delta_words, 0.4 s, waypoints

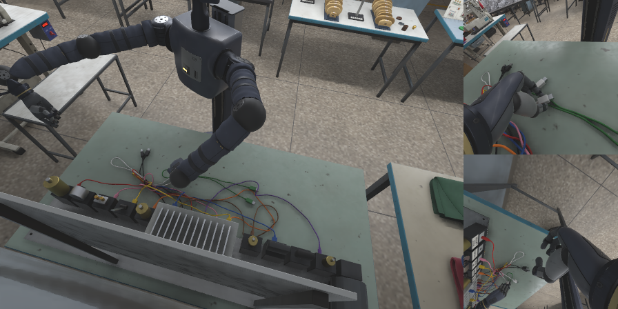R -679 709 619, 84 34 -41, -31 94 15, 10, tips 18 29 107, 18 65 108, 6 43 74, -10 41 66, -22 40 59. L -144 839 478, 21 97 16, 59 0 -81, 4, tips 14 -34 125, 15 -60 126, 7 -45 63, -10 -43 56, -22 -42 51. Base. Camera 862, 4 82 57, 100 -5 0

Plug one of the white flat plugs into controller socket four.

R right 0t500500499i500501500m500500500r500500500l500500500 L right 9 up 22 away 1 cw 2 close 4t502486496i502514496m500500500r500500500l500500500 B500500500
